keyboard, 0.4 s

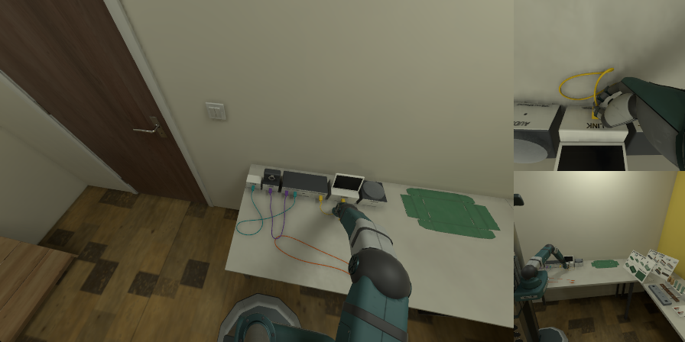R 449 824 398, 62 32 72, -39 92 -7, 0, tips 19 55 117, 24 71 125, 5 40 64. Base. Head 100 54. Camera 878, 0 81 59, 100 0 0

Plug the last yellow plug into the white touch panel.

> z5 thumb -1 -19 7 index 1 17 2
